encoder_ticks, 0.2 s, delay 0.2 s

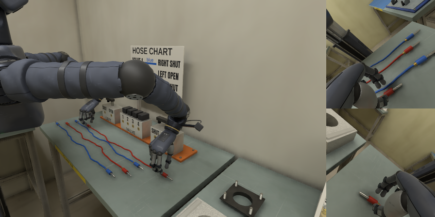R joints 96 42 -128 77 -65 94 16, 468 -352 36, 0 0 -100, -98 -19 0, 22, tips 15 28 124, 23 65 125, 6 65 126, -10 40 66, -22 39 59. L joints 96 52 -124 107 -62 80 54, 349 261 37, 0 0 -100, 98 18 0, 22, tips 14 -29 124, 24 -66 126, 7 -65 125, -10 -40 66, -21 -39 59. Torso joints 693. Base. Camera 126 -841 465, 54 78 -31, 82 -57 1
3143,2524,592,2923,1312,3117,2229,22,15,28,124,23,65,125,6,65,126,-10,40,66,-22,39,59,3138,2643,637,3269,1346,2961,2665,22,14,-29,124,24,-66,126,7,-65,125,-10,-40,66,-21,-39,59,693,0,0,2048

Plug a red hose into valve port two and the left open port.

3089,2521,628,2890,1282,3113,2220,22,14,28,125,23,64,125,6,64,126,-10,40,65,-21,39,59,3102,2635,635,3244,1327,2940,2647,21,14,-29,124,24,-65,125,7,-65,125,-10,-41,66,-21,-39,59,692,0,0,2048
